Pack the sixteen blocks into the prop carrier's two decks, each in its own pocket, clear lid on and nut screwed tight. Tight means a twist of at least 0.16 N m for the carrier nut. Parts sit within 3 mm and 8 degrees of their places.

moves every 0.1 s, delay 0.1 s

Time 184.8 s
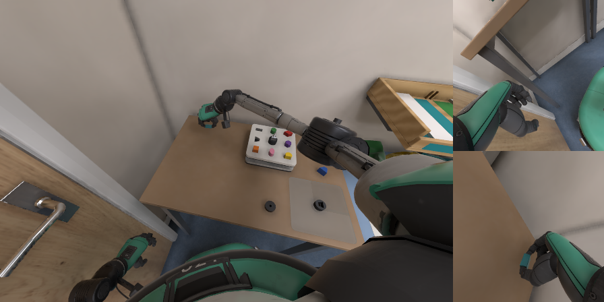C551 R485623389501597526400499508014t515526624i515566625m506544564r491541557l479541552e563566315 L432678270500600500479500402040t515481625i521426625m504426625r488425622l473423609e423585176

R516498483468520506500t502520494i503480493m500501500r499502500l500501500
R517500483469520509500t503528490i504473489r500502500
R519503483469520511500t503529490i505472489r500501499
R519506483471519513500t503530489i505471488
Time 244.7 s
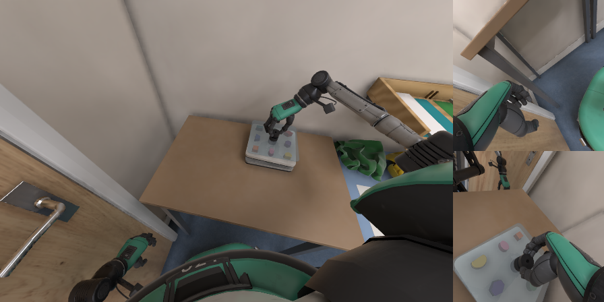C551 R557609365500600498400500499026t515527624i524567625m506569625r490540563l479540557e610558292 L432678270500600500479500402040t515481625i521426625m504426625r488425622l473423609e423585176

R499499500500548500500t503526491i498487496m500485495r500500497l500500498
R499499501501545500500t502518495i499491498m501489497r500500497l500501498
R499499501501541500500t501512497i499495499m501493498l500501498
R499500500500540500500t500507499i499497500m500495499r500501497l500501498
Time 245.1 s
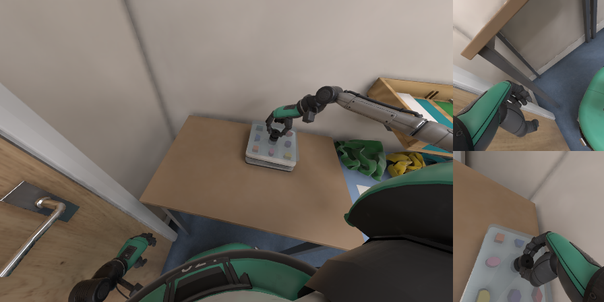C551 R556609365500600498424502565027t515526624i524567625m506569625r490540560l479540554e620548282 L432678270500600500479500402040t515481625i521426625m504426625r488425622l473423609e423585176

R499500500500541500500t500505499i499498500m500496499l500501498
R500500500500542500500
R500500501500545500500t502506499m500494498r499502500e492516509
R500500501500549500500t502508499i499496499r499502500
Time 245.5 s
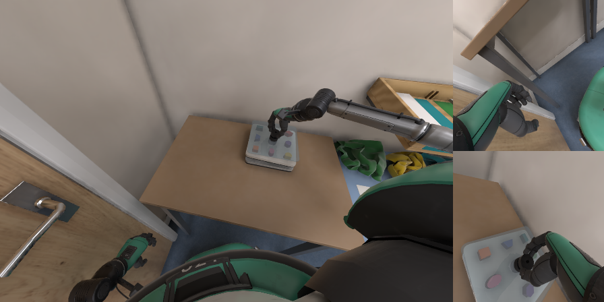C551 R556609366499600498475502597029t514525624i524568626m507570626r490541557l478541552e621547281 L432678270500600500479500402040t515481625i521426625m504426625r488425622l473423609e423585176

R500500501500551499500t502511498i499495499m499492498
R501500501499552499500t501512497i499494498r500501499
R501501501499553499500t501511497i499495498
R501501500499553499500t501510498i500496499m500494498
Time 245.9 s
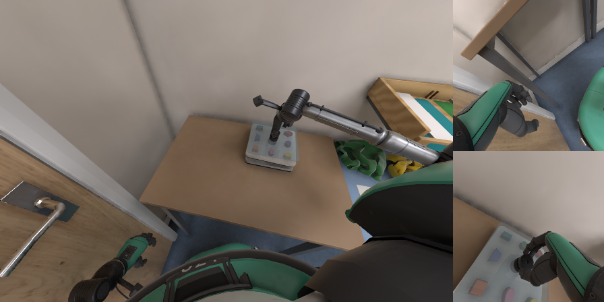C551 R556608366498600500547501589028t515524624i524567625m506569626r490543557l478542551e612560289 L432678270500600500479500402040t515481625i521426625m504426625r488425622l473423609e423585176

R500500499499544498500t501511498e461520524
R499500499498533498500t501516496i499494498m500492497e477496524
R499500499498527499500i499494498e490471527
R500500499499525500500t501509498i499496499m500493498e495460526
